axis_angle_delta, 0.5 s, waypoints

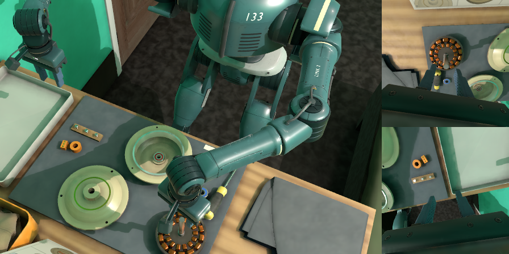R 401 -406 192, 0 1 -100, -1 -100 -1, 44. L 600 92 173, 0 0 -100, -26 -97 0, 40. Base. Camera 938 228 1104, -51 -20 -83, -42 91 4

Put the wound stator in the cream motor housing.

right position: 0.0 0.0 0.0
left position: 0.0 -0.2 -6.2; gripper: 2.5
